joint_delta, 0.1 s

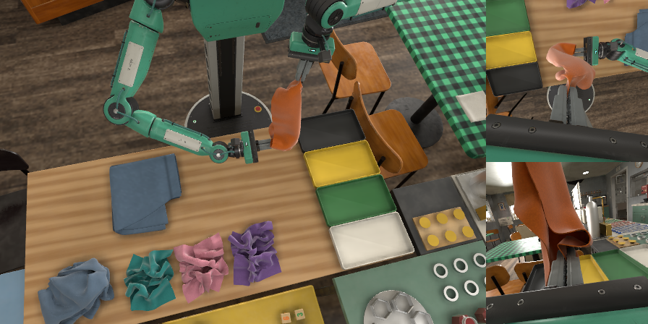R joints 45 34 -79 94 -1 31 -129, 537 46 235, 11 99 11, 99 -11 1, 2. L joints 120 36 -92 112 -67 86 57, 494 92 546, 13 -13 -98, -33 -94 8, 3. Torso joints 781. Base. Camera 1034 -239 1293, -39 13 -91, 25 97 3

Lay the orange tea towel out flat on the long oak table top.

R558532457535483487556501 L463533512512499488394501 B500500500
